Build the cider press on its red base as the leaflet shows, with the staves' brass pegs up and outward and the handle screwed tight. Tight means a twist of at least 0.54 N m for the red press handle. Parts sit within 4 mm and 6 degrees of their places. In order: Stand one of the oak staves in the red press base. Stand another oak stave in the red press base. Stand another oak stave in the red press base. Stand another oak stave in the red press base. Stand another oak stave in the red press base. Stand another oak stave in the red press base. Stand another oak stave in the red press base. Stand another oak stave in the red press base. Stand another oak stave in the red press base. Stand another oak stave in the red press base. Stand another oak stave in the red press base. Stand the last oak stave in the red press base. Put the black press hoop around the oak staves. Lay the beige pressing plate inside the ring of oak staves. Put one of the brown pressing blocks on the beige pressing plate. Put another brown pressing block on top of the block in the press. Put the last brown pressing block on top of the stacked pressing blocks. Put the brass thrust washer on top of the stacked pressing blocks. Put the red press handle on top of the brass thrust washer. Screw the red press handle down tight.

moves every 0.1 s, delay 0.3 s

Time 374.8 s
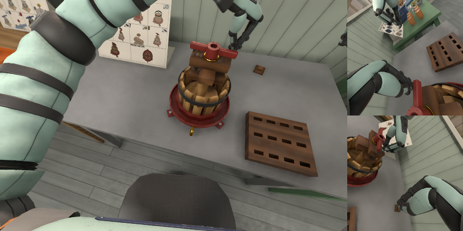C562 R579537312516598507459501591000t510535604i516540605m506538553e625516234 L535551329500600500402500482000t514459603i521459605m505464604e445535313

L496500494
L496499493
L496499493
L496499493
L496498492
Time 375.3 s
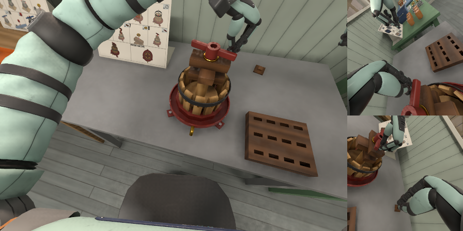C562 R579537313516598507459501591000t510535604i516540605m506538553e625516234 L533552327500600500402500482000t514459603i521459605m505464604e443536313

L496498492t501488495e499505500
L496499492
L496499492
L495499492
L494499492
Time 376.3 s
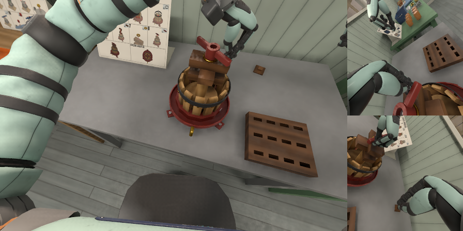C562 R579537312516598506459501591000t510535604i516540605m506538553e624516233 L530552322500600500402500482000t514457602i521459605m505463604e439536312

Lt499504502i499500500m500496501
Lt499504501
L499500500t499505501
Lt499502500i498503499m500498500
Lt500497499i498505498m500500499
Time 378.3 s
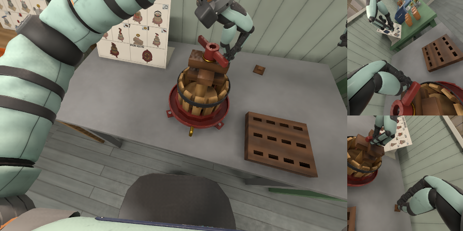C562 R578537312516598507459501591000t510535604i516540605m506538553e624516233 L528552321500600499402500482000t513454601i520456606m505462605e437536312

hold
Rt503502499i499498499m500499502 L496499496
Rt503483502i498518503m500500505 L498498497
Rt503475502i498532502m500499508 L501497499
Rt502471500i498528500m500499507 L504494502
Rt500480499i498521498m500500505 L503485502501500499500
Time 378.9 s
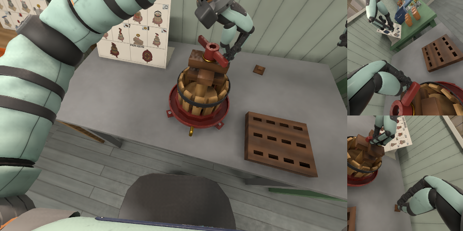C562 R578537312516598507459501591002t512528605i515548606m506537556e624516234 L529552321500600499402500482000t514454601i521458606m505462605e438537313

L500476501t500502501i498503499m500498500
L496473500501498500500t500501501
L490475499501495500500t500501501i499502499m501495501
L475483499501493500500t500510503i501493502m501488504
L461490498502492500500t500523504i503478502m501473505
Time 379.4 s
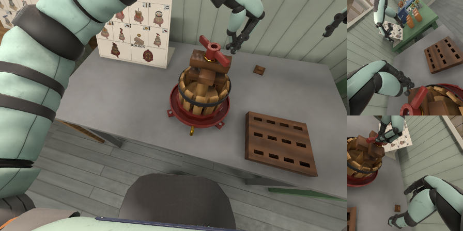C562 R579537313516598507459501591039t513504605i513575605m506537562e625517234 L530544323500600500402500481000t513456602i520458606m504465602e441531312

L448494499502490501500t499540503i500471500m501463504
L439495499502488501500t498537502i499477499m501470502
L436495499502487502500t499523499i498484497m500482499e445497484
L436495499502486502500m500492499e446498479
L437496499502487502500e448497474
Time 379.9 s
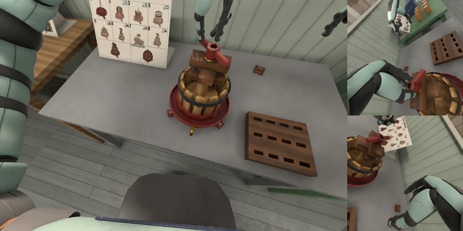C562 R579537313516598507459501591040t513503605i512575605m506537562e625517234 L504538323500600505408501462048t513491606i521431607m506431606e419526309

L437496498502487503500e450498470
L436496499502487503500e453498465
L435496500502487503500
L435496499502486503500
L435496499501486503500
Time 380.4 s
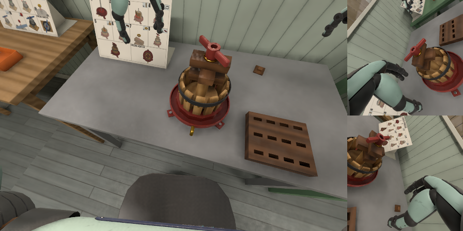C562 R579537313516598507459501591040t513503605i512575605m506537562e625517234 L470537323495599509420501440060t512497605i520424606m506425605e391525294

L436496499501487503500
L437496499502487503500
L437496500502486503500
L437495500501486503500
L442495499501488504500
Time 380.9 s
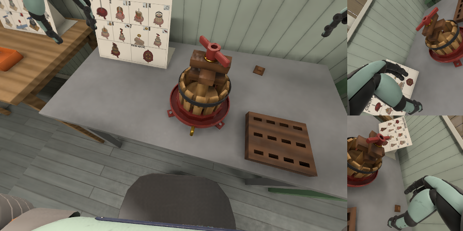C562 R579537313516598507459501591040t513503605i512575605m506537562e626517234 L435535324489599511437501422060t512497605i520424606m506425605e371522266

L449496498501490504500
L462497498501492502500
L475498499501494501500
L487498500
L496499500500499501500
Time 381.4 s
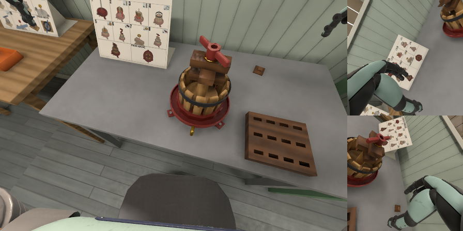C562 R579537313516598507459501591040t513503605i512575605m506537562e626517235 L410534324483598510453501412060t512497605i520424606m506425605e369514241

L500499499
hold
L500498498
hold
hold
R499499498
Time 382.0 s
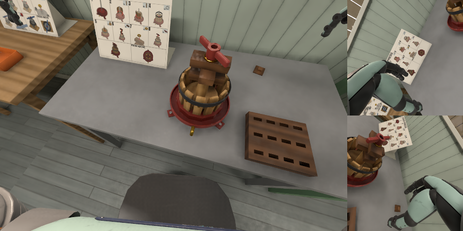C562 R579537313516598507459501591040t513503605i512575605m506537562e625517234 L406534325482598510455500411060t512497605i520424606m506425605e369513239

hold
hold
hold
hold
hold
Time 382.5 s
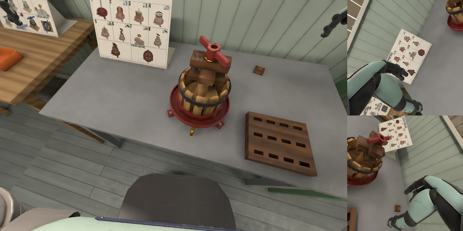C562 R579538313516598507459501591040t513503605i512575605m506537562e625517234 L406534325482598510455500411060t512497605i520424606m506425605e369513239

hold
hold
hold
hold
hold
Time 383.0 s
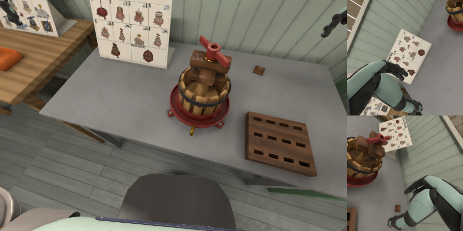C562 R579538313516598507459501591040t513503605i512575605m506537562e625517234 L406534325482598510455500411060t512497605i520424606m506425605e369513239

hold
hold
hold
hold
hold
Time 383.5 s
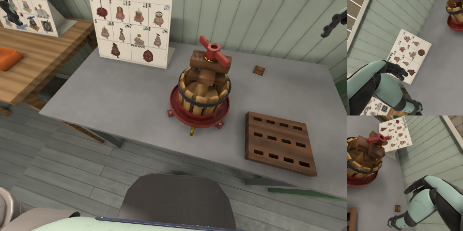C562 R579538313516598507459501591040t513503605i512575605m506537562e625517234 L406534325482598510455500411060t512497605i520424606m506425605e369513239

done
